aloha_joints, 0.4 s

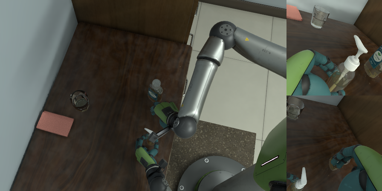R joints 89 6 -102 103 58 -103 132, 477 32 216, 1 1 -100, 81 -58 0, 64, tips 15 7 125, 23 86 126, 6 86 125, -10 40 66, -22 40 59. L joints 5 33 -34 96 68 -18 30, 488 69 50, 7 -88 -48, -100 -8 0, 28, tips 16 -25 124, 23 -68 126, 8 -68 125, -10 -43 56, -22 -42 51. Camera 373 413 1338, 17 -36 -92, -88 -47 2
[0.083, 0.573, -0.602, 1.684, 1.189, -0.319, 0.530, 0.29, 0.016, -0.025, 0.124, 0.023, -0.068, 0.126, 0.008, -0.068, 0.125, -0.010, -0.043, 0.056, -0.022, -0.042, 0.051, 1.551, 0.110, -1.784, 1.790, 1.019, -1.801, 2.312, 0.67, 0.015, 0.007, 0.125, 0.023, 0.086, 0.126, 0.006, 0.086, 0.125, -0.010, 0.040, 0.066, -0.022, 0.040, 0.059]

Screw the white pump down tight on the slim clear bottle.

[0.077, 0.571, -0.580, 1.707, 1.154, -0.345, 0.567, 0.14, 0.017, -0.050, 0.116, 0.022, -0.055, 0.122, 0.007, -0.055, 0.120, -0.010, -0.043, 0.056, -0.022, -0.042, 0.051, 1.547, 0.162, -1.783, 1.875, 0.979, -1.806, 2.390, 0.67, 0.015, 0.007, 0.125, 0.023, 0.086, 0.126, 0.006, 0.086, 0.126, -0.010, 0.040, 0.066, -0.021, 0.039, 0.060]
